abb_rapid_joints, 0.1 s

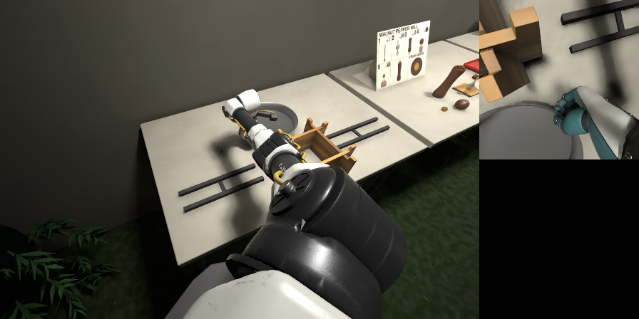R joints 30 42 44 28 -79 -122, 371 -689 33, 5 -71 -70, -5 70 -71, 2, tips 16 46 123, 24 61 124, 6 65 124, -10 42 60, -21 40 54. Torso joints 455. Base. Head -55 50. Camera 35 -69 702, 37 -52 -77, -82 -57 0
MoveAbsJ [29.8,42.2,44.0,28.3,-78.6,-121.6], vmax, fine, tool0;
g_MoveTo 2.0;
Set_thumb [15.6,45.9,122.7];
Set_index [23.5,61.0,124.4];
Set_middle [6.2,64.8,124.4];
Set_ring [-9.9,41.9,59.7];
Set_little [-21.4,40.4,54.1];
Set_torso [454.5];
Set_base [0.0,0.0,0.0];
Set_head [-55.1,50.1];

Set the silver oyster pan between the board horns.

MoveAbsJ [28.2,42.7,46.8,28.9,-79.7,-120.4], vmax, fine, tool0;
g_MoveTo 0.0;
Set_thumb [18.6,68.9,110.7];
Set_index [22.4,51.1,121.4];
Set_middle [6.1,53.0,120.4];
Set_ring [-9.9,41.9,58.7];
Set_little [-21.2,40.4,54.0];
Set_base [-0.1,-0.1,0.0];
